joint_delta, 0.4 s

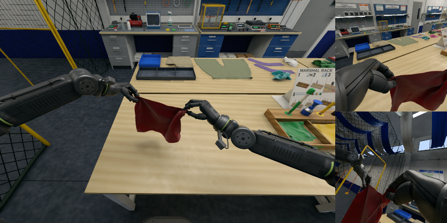R joints 46 65 -67 129 105 15 -21, 468 -72 306, 41 80 -44, 51 20 84, 0, tips 12 38 102, 17 46 105, 3 47 104, -10 42 102, -23 44 92. L joints 85 59 -83 107 88 -44 51, 548 135 294, -10 -58 -81, -99 16 1, 0, tips 13 -38 102, 18 -48 104, 4 -48 104, -11 -44 102, -23 -46 91. Torso joints 764. Base. Head 0 45. Camera 135 0 637, 71 0 -71, 0 -100 0

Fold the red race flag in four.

R483494507487316518547500t502506498i500495499m500499499r500500500l500500500 L498498503489516500475500t500494497i500504498m500501500r500500500l500500500 B500500500
